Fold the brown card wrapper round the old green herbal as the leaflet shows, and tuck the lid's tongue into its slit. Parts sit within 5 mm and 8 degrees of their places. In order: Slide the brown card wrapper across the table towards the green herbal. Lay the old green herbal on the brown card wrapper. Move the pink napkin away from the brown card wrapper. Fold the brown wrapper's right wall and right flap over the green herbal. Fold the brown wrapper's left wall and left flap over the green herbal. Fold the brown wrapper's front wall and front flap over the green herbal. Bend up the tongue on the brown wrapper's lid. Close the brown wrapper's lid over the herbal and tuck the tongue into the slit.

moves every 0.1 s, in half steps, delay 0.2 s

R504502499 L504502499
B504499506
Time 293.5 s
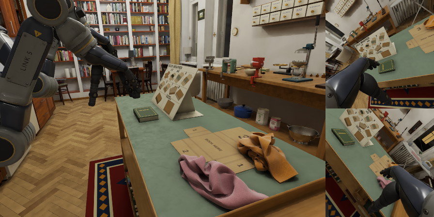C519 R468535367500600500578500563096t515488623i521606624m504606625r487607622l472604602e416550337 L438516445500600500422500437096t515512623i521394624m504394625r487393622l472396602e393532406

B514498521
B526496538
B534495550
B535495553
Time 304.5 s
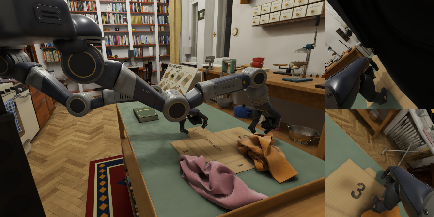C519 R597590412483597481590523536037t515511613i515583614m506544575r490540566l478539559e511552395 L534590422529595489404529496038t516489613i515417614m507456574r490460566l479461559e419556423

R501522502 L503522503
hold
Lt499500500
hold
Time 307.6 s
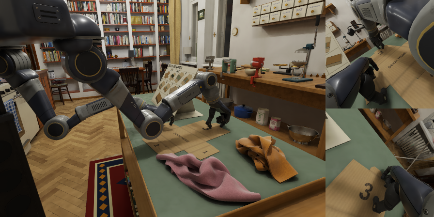C519 R560594441485597481585522547037t515511613i515582614m506544575r490540566l478539559e488572402 L499593441534594489407531480038t515490613i515417614m507456574r490460566l479461559e390580423

R483510514500498503500 L485510513t498502500
R489510509 L492510507
R497508503 L498508504
R506500500 L498498504
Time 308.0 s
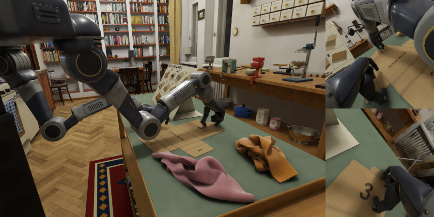C519 R555594444486597482585522548037t515511613i515583614m506544575r490540566l478539559e485573403 L495593444534593490408532479037t515489613i515417614m507456574r490460566l479461559e386582423

R510488499 L495486504
R506458500 L497458503t500501500
R496438501i500500499 L498438501t501499500
R494458502 L500456500t501498500e519492494
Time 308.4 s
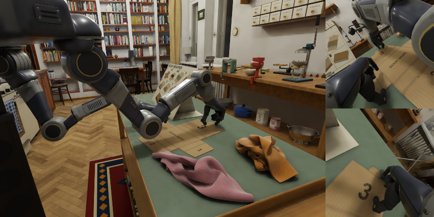C519 R556592444485597481585523548038t515511613i515583615m506544575r490540566l478539559e486572403 L494592444534594490407531479039t514491613i515417614m507456574r490460566l479461559e386582423

R498490501 L503488500
L504502499
hold
hold
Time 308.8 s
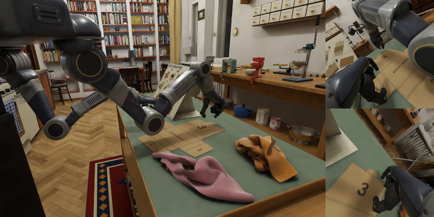C519 R554583444485597481584523548038t515511613i515583614m506544575r490540566l478539559e489570405 L493583444534593490407531479037t514489613i515417614m507456574r490460566l479461559e389581423

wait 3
Rt501495503i500506501m500501504r500500501
Rt501481506i501520501m499510521r499502515l501499506
Rt501465502i503535497m497545539r497525542l499506528
Rt500460491i505536493m498577531r496565545l495539545
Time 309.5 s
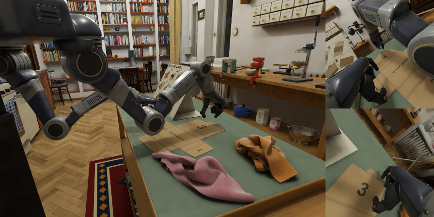C519 R555583444485597481584523548042t515508615i515586615m506544577r490540567l478539560e489570405 L493583444534593490407531479037t514489613i515417614m507456574r490460566l479461559e389581423

Rt499471488i505524493m499576511r498582525l490579524
Ri503514494r500562501l489577500
Rm500518493l496550479
Rt501497497r501514493l500517485
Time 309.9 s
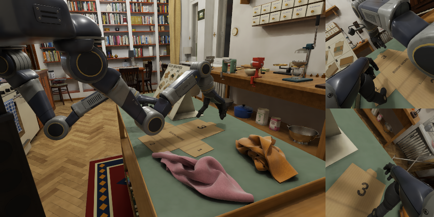C519 R555583444485597481584523548096t514469611i520625609m504621613r486609614l471593605e489570405 L493583444534593490407531479037t514489613i515417614m507456574r490460566l479461559e389581423

R501502502500498500500t500501500i500499501m500500501r500507497l502505494 L496500501501498502500
R486494499504486499500r500505498 L460486503505498506500
R470488496509472498500t500503503i500497503m500497503r500499502l501499501 L423472503509496511500
R464482495510466496500t500506504i500497502m500498501 L406464502512496514500
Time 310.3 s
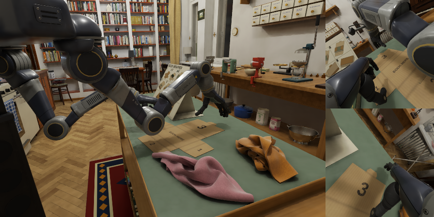C519 R554582444485597481583522550096t515464607i521629607m504630609r487629606l470624585e489570405 L491582444533594491407530479037t514489613i515417614m507456574r490460566l479461559e389581423

R461482494511464498500t500502502i500497503m500497503r500497503l501498503 L403464501512496514500
R462484496511464498500t500503502i500497502m500498501 L405468506512496514500
R466484498510466499500t500510506i500493504m500496502r500497502l501497503 L404474511510494515500
R466486498509466498500t500502502i500498502m500497502 L402478518505494512500
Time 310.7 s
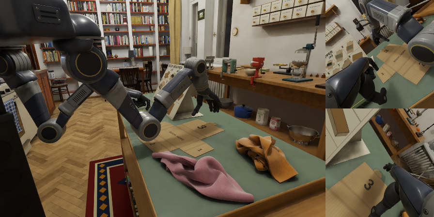C519 R546578443492599487568515572096t515469610i521626610m504627612r488627608l470622587e485573402 L470574445525597500406525478037t514489613i515417614m507456574r490460566l479461559e382584423

R463486497511466498500t500505503i500496502r500496503l501498502 L400482525501492510500
R462486499511466498500t500494497i500501501m500499502 L400488531499492508500
R463488500510464499500t500499500i500498502m500497503r500497503l500500501 L401492535498492507500
R463490503509464498500 L401492538498492507500
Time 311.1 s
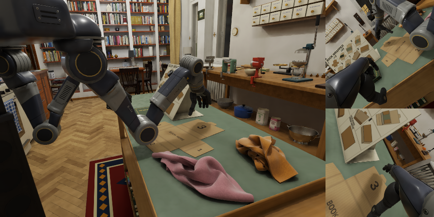C519 R537574442497600494547507588096t515474614i521621613m504623614r488623611l472617592e483576399 L447568449518598505405519473037t514489613i515417614m507456574r490460566l479461559e376586424

R463492506507466499500t500502502 L402492537498490507500
R463492509506468500500t500506503i500495503m500498501 L411494535498492507500e498500501
R462494511501470502500t500501500i500499500m500499500 L420494532498494507500e507500508
R462496514500470503500m500501500l500501500 L443496523500496506500e505500515
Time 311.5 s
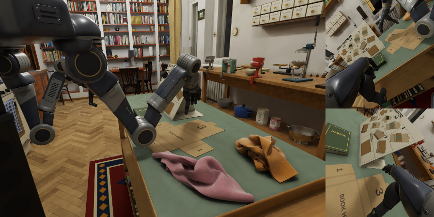C519 R528571443500600499521501598096t515473614i521620615m504621616r488621613l472617592e481577398 L425566457514599505407515467037t514489613i515417614m507456574r490460566l479461559e370587425

R459496517501466502500t500498499m500501500e509498495 L475500511e501500510
R453496519500464500500e517498477 L497502503500498503500e501500504
R452498521498464501500e522496473
R453500522500464503500e520494480
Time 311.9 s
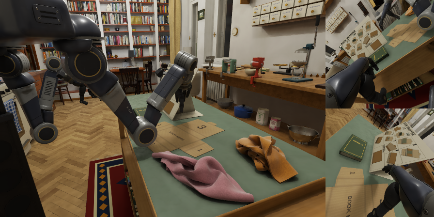C519 R518569447500600500496500600096t515474615i521619615m504621617r488621613l472617593e482577398 L414565460512599505407513464037t514489613i515417614m507456574r490460566l479461559e370587426

R453500522500464503500e518494487
R450500522501464502500e518494493
R450500522500464500500e516492497
R454500524500464500500e515488505
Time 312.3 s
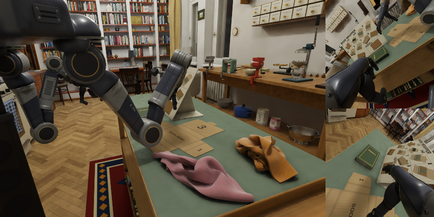C519 R507568451500600499468500595096t515474615i521619615m504621617r488621613l472616593e487576393 L414565460511599504408512464037t514489613i515417614m507456574r490460566l479461559e370587426

R457500527501464502500e518486506
R458500528501464502500e527482503
R461502531500464503500e531476502
R465504533500464503500e534470505
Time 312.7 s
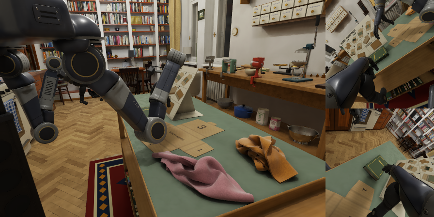C519 R496567457500600500443500582096t515474615i521619615m504621617r488621613l472616593e491574393 L414565460511599504408512464037t514489613i515417614m507456574r490460566l479461559e370587426

R471506530501462502500e536468505
R475506529501464502500e538464510
R479506531500464500500e537458515
R482506534500464500500e535452520
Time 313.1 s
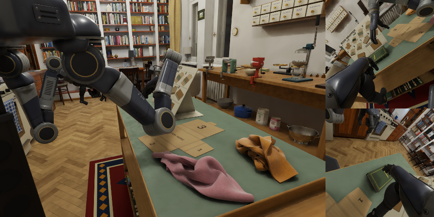C519 R488567463500600500422500563096t515474615i521619615m504621617r488621613l472616593e498567394 L414565460511599504408512464037t514489613i515417614m507456574r490460566l479461559e370587426

R483506536501464502500e534450524
R483508536501464502500e523454533
R485510534501464502500e508464543
R486510533500464500500e498468549
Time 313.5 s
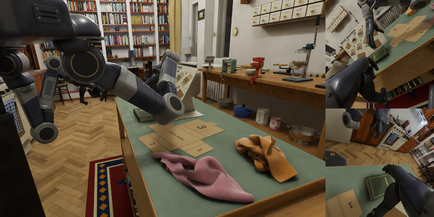C519 R483568471500600499408500538096t515474615i521619615m504621617r488621613l472616593e506557398 L414565460511599504408512464037t514489613i515417614m507456574r490460566l479461559e370587426

R486510533500464500500e499460548
R489508533501464502500e501454547
R492508531501464502500e494460548 L503504500
R489510533500464500500
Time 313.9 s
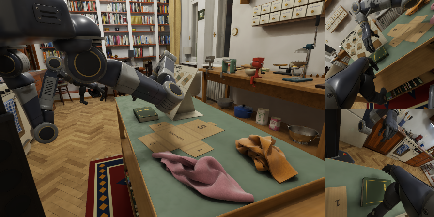C519 R479569478500600499401500511096t515474615i521619615m504621617r488621613l472616593e507548408 L414565461511599505408512464037t514489613i515417614m507456574r490460566l479461559e370587426

R483514541500464500500
R481518545500464500500
R487520540502464499500
R494516526502472499500
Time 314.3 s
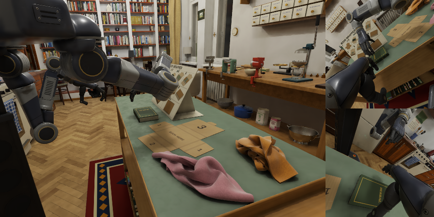C519 R476571485500600499401499486096t515474615i521619615m504621617r488621613l472616593e504540420 L414565460511599505408512464037t514489613i515417614m507456574r490460566l479461559e370587426

R499510511500486500500
hold
hold
hold
